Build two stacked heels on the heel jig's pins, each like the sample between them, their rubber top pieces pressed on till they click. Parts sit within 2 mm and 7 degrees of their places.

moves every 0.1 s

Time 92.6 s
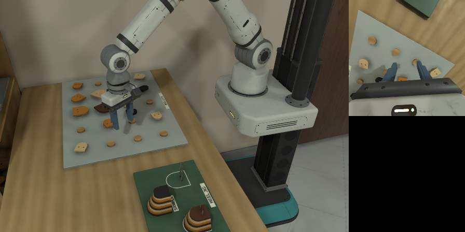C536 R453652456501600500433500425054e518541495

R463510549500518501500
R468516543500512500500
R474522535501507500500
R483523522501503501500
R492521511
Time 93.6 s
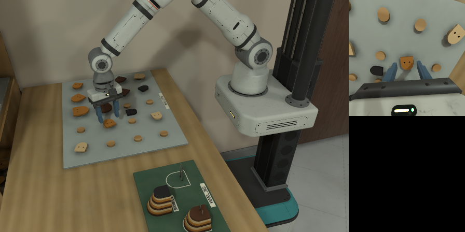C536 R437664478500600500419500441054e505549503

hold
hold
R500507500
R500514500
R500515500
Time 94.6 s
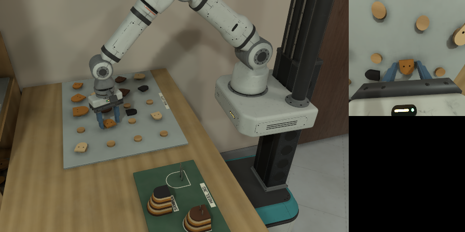C536 R437670478500600500419500441054e503552502

hold
hold
hold
hold
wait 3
R501485499
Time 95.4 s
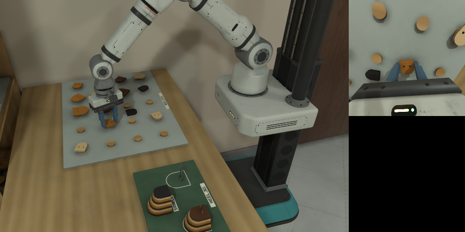C536 R437670478500600500419500441039e503552502

R503470495
R513460483500497500500
R523461470500494500500
R532468457500489500500
R537477450500484500500
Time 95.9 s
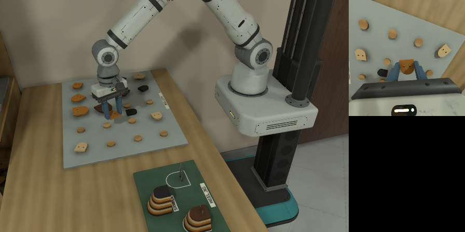C536 R446653466499600500425500434039e515542499

R540487447500480499500
R541492446500478499500
R541496445499477500500
R541498444499477500500
R541499445500477499500
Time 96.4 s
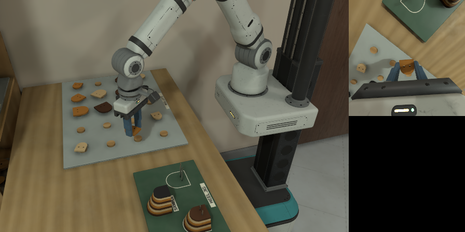C536 R468648437499600500457500410039e527540488

R541500445500477499500
R542500445499477500500
R542500445499477500500
R541500445500477500500
R541500445500477500500
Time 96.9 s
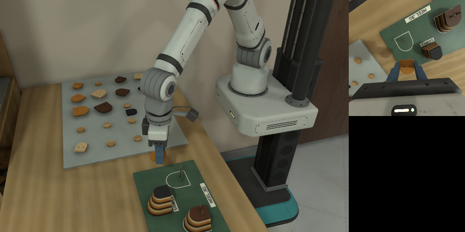C536 R490648407499600501499500400039e536544473

R542501446499479499500
R541500447499481499500
R537500450499486500500
R533500455500491500500
R526500466
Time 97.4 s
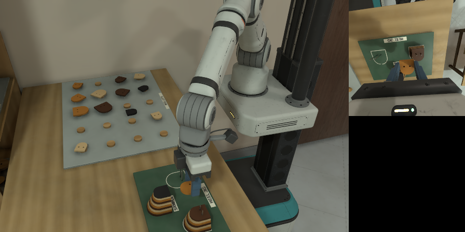C536 R511648380500600501529501404039e544553458

R518501476499498500500
R509500488
R503499496
hold
hold
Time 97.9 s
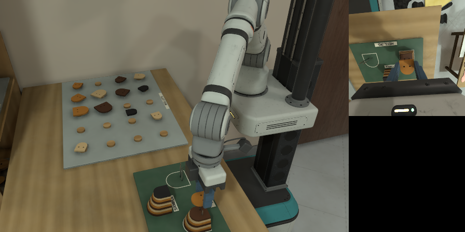C536 R516648374500600500530500405039e546556454

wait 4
R499500500
hold
hold
hold
R500508500501500500500
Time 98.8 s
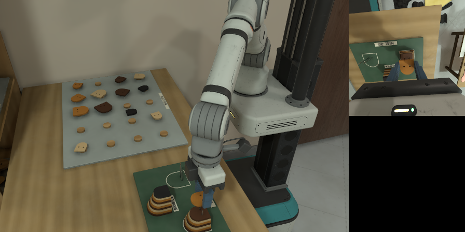C536 R515648374500600500530500405039e546556454

R500516500
R500519499
R501515500
R501512501
R500510500
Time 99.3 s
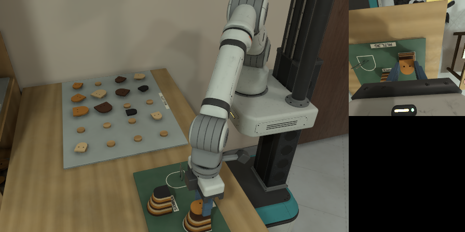C536 R516656374500600501530501405039e545559452

R500509500
R500509500
R500509500
R500507500
hold
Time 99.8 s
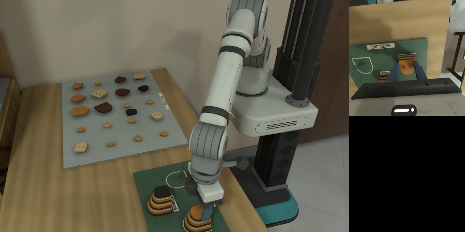C536 R516661373499600500530501405039e544561451

hold
R500502501500501500514
R500502501500501500512
hold
hold
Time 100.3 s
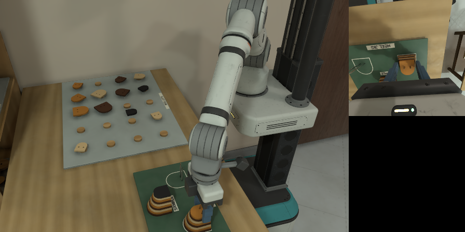C536 R516661374499600500529501404050e544561451

R500500500
hold
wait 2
R500487500
R497474502
R484470511
